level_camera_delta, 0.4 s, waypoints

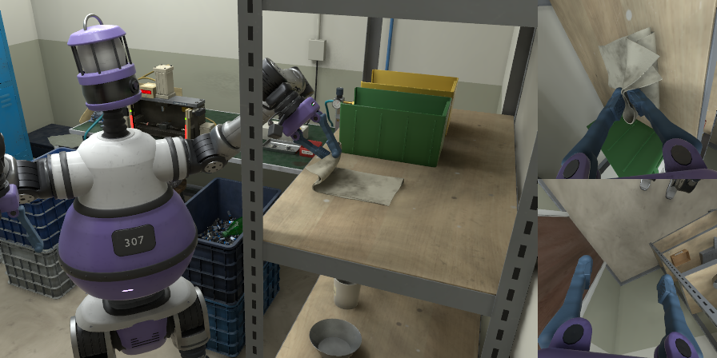R -482 528 774, 0 100 0, 93 0 38, 100. L 135 424 985, 67 68 -30, -62 73 27, 2. Camera 1855, 0 44 90, 100 0 0

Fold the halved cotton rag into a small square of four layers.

R500500500500500500500 L576507467509502520498
